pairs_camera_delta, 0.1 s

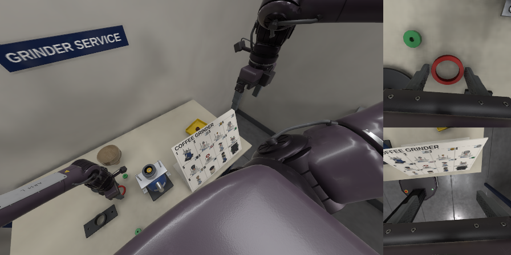R 193 -100 454, 0 64 77, 79 -48 39, 110. L -386 337 677, 0 64 77, 62 60 -50, 66. Base. Camera 750, 0 -64 -77

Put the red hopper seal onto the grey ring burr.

R: position x=+0 y=+0 z=+0 | L: position x=+0 y=+0 z=+1 rotation rx=-0.1 ry=+0.0 rz=+0.0 grip=-33 | base forward=+0 left=+0 turn_left=+0.0
